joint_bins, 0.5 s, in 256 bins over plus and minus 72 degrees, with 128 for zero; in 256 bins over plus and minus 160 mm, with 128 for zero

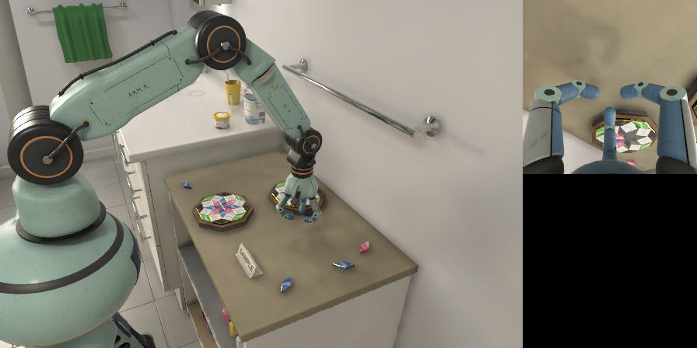R joints -1 56 86 0 33 -107, 561 14 51, 1 0 -100, -32 95 0, 33, tips 0 -24 133, 21 12 133, -21 12 132. Torso joints 319. Base. Camera 73 -761 732, 37 78 -51, 90 -43 -1

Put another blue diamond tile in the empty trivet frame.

151 117 159 133 109 150 58 128 128 128 128 128 128 128 128 128 128 128 128 128
